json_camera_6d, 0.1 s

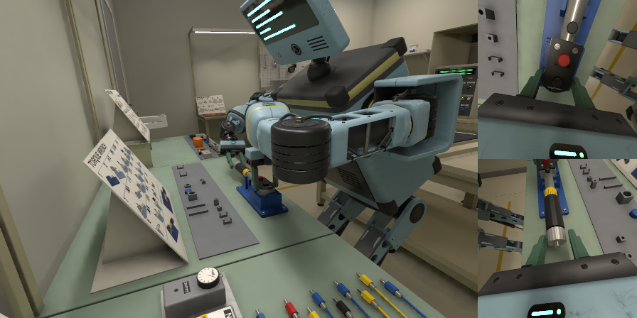R -6 25 1015, 24 76 -60, -94 2 -34, 42. L 85 80 759, 5 96 28, 94 -14 30, 56. Base. Camera 368, -6 -96 -28
{"right": {"position": [-0.006, 0.025, 1.015], "rotation": [0.243, -0.648, -0.722, -0.941, 0.025, -0.339], "gripper": 0.042}, "left": {"position": [0.085, 0.080, 0.759], "rotation": [-0.331, -0.247, 0.911, 0.942, -0.142, 0.304], "gripper": 0.056}, "base": [0.000, 0.000, 0.000]}

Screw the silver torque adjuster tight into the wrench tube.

{"right": {"position": [-0.005, 0.024, 1.015], "rotation": [0.362, -0.644, -0.674, -0.919, -0.128, -0.372], "gripper": 0.042}, "left": {"position": [0.085, 0.080, 0.759], "rotation": [-0.332, -0.247, 0.910, 0.942, -0.142, 0.305], "gripper": 0.046}, "base": [0.000, 0.000, 0.000]}
